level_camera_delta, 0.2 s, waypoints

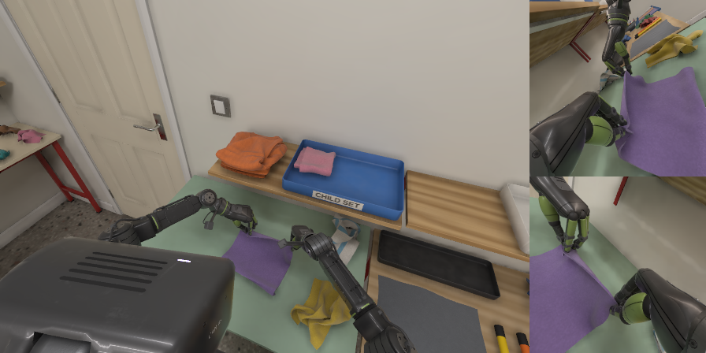R 105 833 543, -17 98 8, -5 -9 99, 0, tips 14 37 125, 17 51 125, 4 47 125, -13 47 122, -28 49 109. L -61 836 614, 24 97 0, -97 24 1, 0, tips 13 -39 125, 24 -51 126, 3 -52 126, -13 -47 122, -28 -49 109. Base. Camera 923, 0 67 75, 100 0 0

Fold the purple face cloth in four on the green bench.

R500496497499500500500t504524491i502485495m501495497r500500500l500501500 L498495497t504477490i496513495m501506497r500500500 B500500500
